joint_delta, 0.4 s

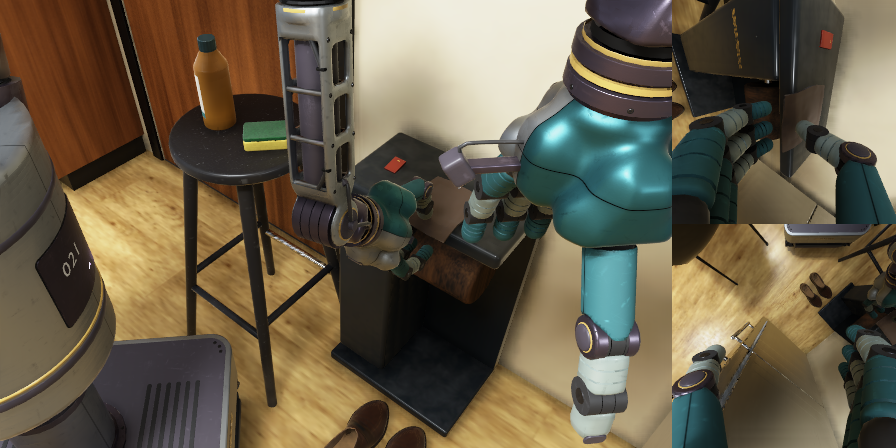R joints 1 36 -2 88 -23 57 -79, 740 -271 344, 0 0 -100, 0 100 0, 202, tips 0 -119 232, 37 116 235, 0 116 235, -37 116 235. L joints -15 77 -7 104 -115 60 -11, 733 190 9, 55 55 -63, 44 45 78, 39, tips 0 35 232, 37 -33 234, 0 -33 234, -37 -33 235. Torso joints 79. Camera 510 -606 781, 6 73 -68, 100 -9 -1

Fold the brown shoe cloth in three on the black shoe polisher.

Rt500500500i500500500m500500500r500500500 L500508493493491504504501t500500500i500500500m500500500r500500500
